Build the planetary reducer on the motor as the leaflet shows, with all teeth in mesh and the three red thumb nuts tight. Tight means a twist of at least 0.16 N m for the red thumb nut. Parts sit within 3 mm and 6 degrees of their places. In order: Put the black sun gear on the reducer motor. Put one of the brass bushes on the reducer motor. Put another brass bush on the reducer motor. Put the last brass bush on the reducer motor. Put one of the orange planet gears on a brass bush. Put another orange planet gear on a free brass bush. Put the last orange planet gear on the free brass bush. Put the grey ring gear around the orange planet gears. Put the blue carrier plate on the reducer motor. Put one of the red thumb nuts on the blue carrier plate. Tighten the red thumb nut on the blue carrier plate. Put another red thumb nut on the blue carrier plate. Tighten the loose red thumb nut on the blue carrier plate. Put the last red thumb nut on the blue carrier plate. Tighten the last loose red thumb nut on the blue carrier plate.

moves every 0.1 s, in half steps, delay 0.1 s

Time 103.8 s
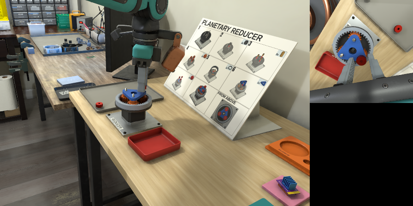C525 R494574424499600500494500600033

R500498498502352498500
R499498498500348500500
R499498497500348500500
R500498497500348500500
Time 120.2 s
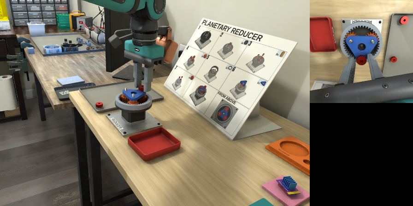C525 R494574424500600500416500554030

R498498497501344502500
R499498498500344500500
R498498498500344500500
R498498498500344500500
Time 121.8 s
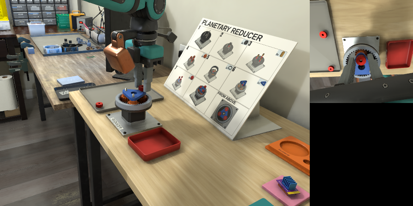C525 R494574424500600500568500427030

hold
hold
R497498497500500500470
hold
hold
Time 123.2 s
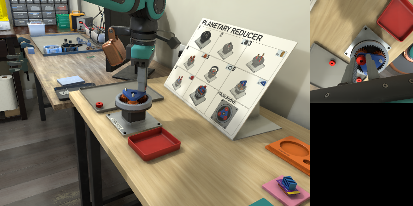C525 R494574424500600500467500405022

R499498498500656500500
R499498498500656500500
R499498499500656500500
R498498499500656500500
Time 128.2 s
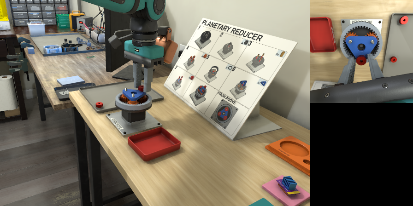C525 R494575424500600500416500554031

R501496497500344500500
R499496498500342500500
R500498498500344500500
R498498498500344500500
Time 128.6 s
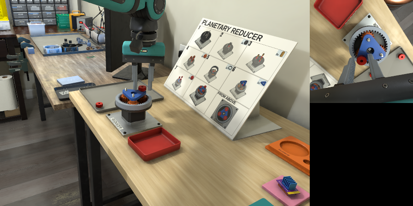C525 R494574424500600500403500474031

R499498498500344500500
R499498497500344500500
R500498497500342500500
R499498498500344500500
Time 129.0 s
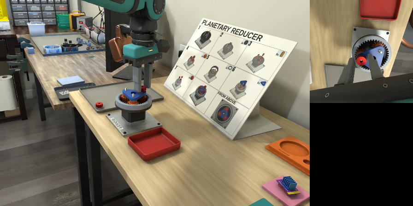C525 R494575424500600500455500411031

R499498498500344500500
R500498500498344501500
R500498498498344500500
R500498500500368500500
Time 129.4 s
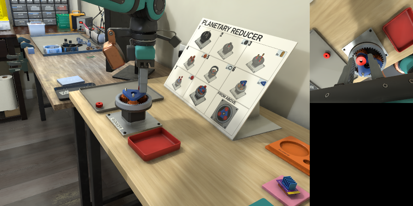C525 R494575424500600500536500407031

R499498497500412500500
hold
hold
hold
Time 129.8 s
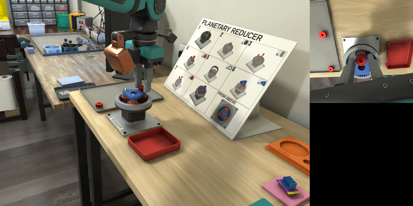C525 R494575424500600500568500427031

hold
hold
R499498499500500500470
hold
hold
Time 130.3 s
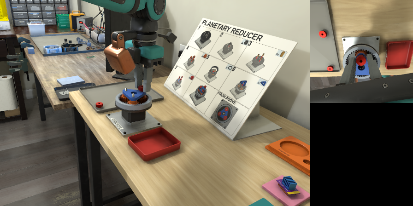C525 R494575424500600500568500427022

hold
R500498497500526500500
R500496497500570500500
R500496497500614500500
R500496497500640500500
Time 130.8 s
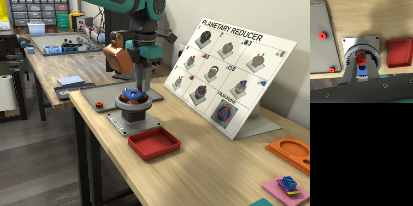C525 R494575424500600500554500416022

R499496497500652500500
R499496498500656500500
R498498498500656500500
R500496496500656500500
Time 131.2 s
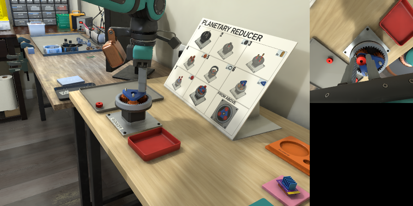C525 R494575424500600500477500403022

R499498498500656500500
R499498498500658500500
R500498497500658500500
R500498497500656500500
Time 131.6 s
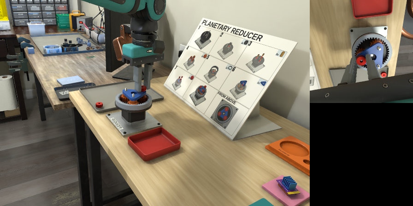C525 R494575424500600500412500452022

R499498497500656500500
R498498498500656500500
R500498498500656500500
R500498498500656500500
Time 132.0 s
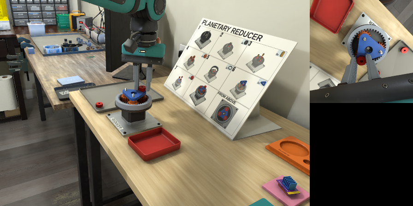C525 R494575424500600500405499532022

R499496498500656500500
R499498498500658500500
R500498497500658500500
R499498497500658500500
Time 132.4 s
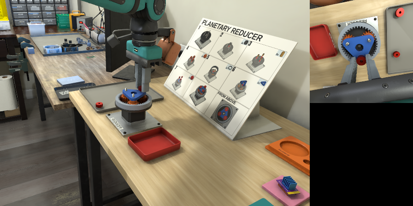C525 R494575424500600500461500592022

R499498498500656500500
R500498498500656500500
R500498498500656500500
R499496498500656500500
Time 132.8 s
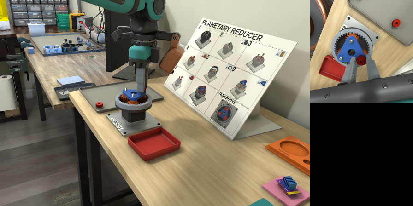C525 R494575424500600500542500591022

R501496497500656500500
R500498497500656500500
R500498497500656500500
R500498496500656500500
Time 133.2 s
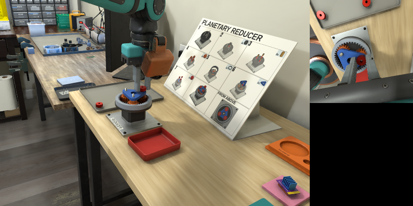C525 R494575424500600500596500530022

R501498496500632500500
R500498496500588500500
hold
hold
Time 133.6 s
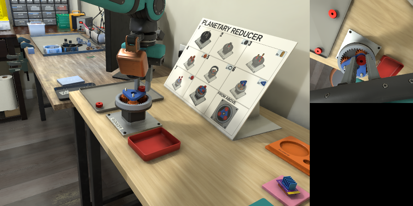C525 R494575424500600500594500465022

hold
hold
hold
R498496496500500500514
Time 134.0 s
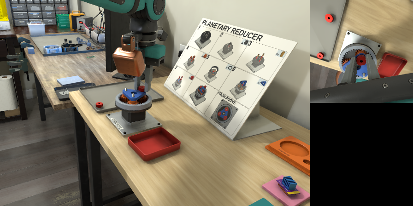C525 R494575424500600500592500461022

R498496496500500500508
hold
R499498498
R499498498500474500500
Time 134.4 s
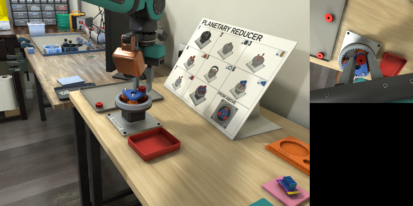C525 R494575424500600500592500461030

R499498498500430500500
R499498498500386500500
R499498498500358500500
R500498500500348500500
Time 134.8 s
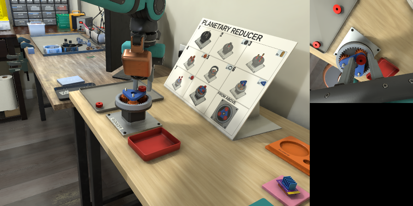C525 R494575424500600500600500506030

R500498500500344500500
R498498499500344500500
R499498497500344500500
R498498496500344500500
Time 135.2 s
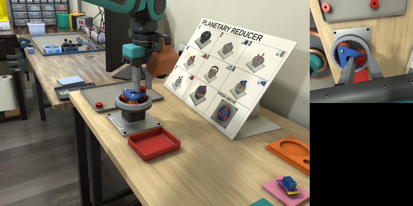C525 R494575424500600500563500578030

R497496497500344500500
R498496496502344499500
R498496499502344499500
R498498498502344500500
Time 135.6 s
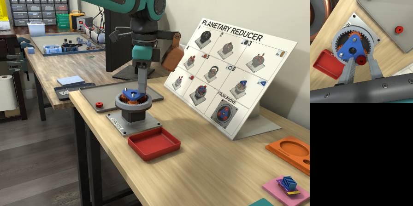C525 R494575424500600500484500599030

R498498498500342500500
R499498497500342500500
R499498497500342500500
R499498499500344500500
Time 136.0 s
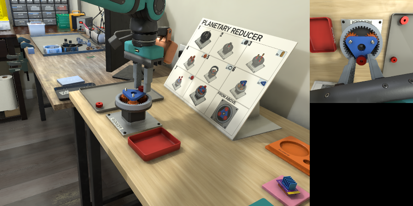C525 R494575424500600500416500554030

R499498498500344500500
R499498498500344500500
R500496498500344502500
R500496498500344502500
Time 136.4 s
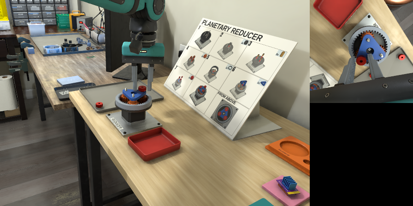C525 R494575424500600500403500474030

R501496498499344502500
R499498497500344500500
R500498497500344500500
R499498498500344500500
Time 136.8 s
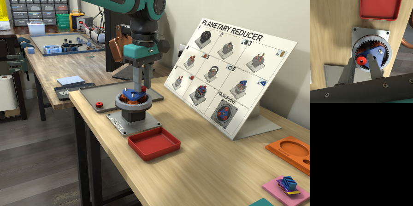C525 R494575424500600500455500411030

R499498498500344500500
R499498498500344500500
R500498498500342500500
R500496498500368500500
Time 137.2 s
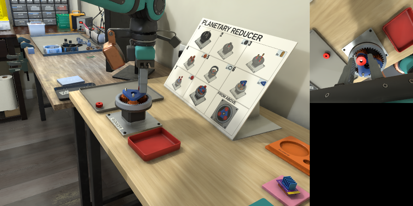C525 R494575424500600500536500407030

R498496499500412500500
hold
R498498499
hold
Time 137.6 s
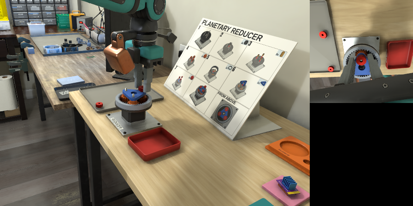C525 R494575424500600500568500427030

hold
hold
R500498497500500500470
hold
hold
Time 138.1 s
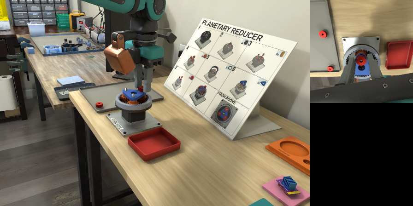C525 R494575424500600500568500427022

hold
R500498497500526500500
R499498499500570500500
R499496499500612500500
R500496497500640500500
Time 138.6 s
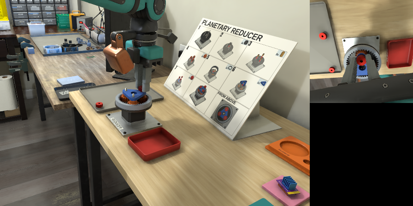C525 R494575424500600500554500416022

R499496497500650500500
R499498496500654500500
R498498496500656500500
R500496496500656500500
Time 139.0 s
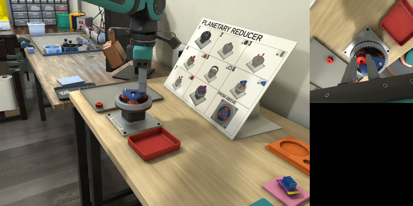C525 R494575424500600500478500402022

R499496498500656500500
R499498498500656500500
R499498499500656500500
R500498497500656500500
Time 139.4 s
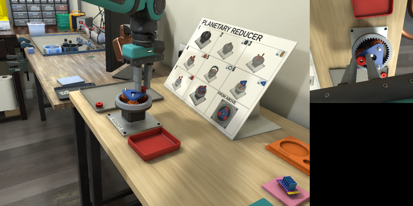C525 R494575424500600500413500450022

R499498497500656500500
R498498498500656500500
R500498498500632498500
R500498498500588498500
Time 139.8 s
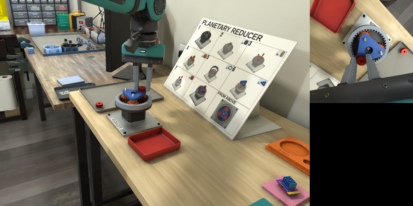C525 R494575424499600500405499530023

hold
hold
hold
hold
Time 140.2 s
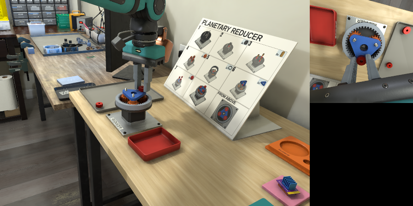C525 R494575424500600500416500555022

hold
R499498498500546500500
R501498497500582500500
R500498497502584499500
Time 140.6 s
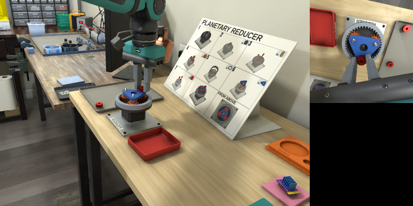C525 R494575424500600500426500567022

R500498497501556499500
hold
hold
hold
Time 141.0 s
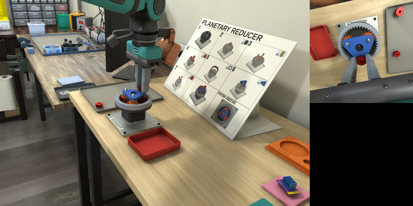C525 R494575424500600500444500583022

hold
R499498497500502500516
hold
hold
R499498497500500500500
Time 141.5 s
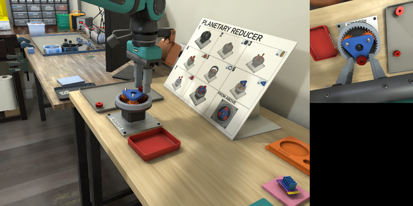C525 R494575424500600500445500583038

R498492499500498500500
R498470499500494500500
R497446501500490500500
R495436511500478500500
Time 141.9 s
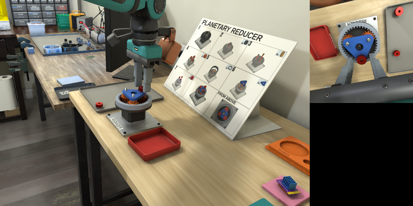C525 R494572424500600500443500582038

R492440526500464500500
R489462546500454500500
R487482561500450500500
R486500569500450500500
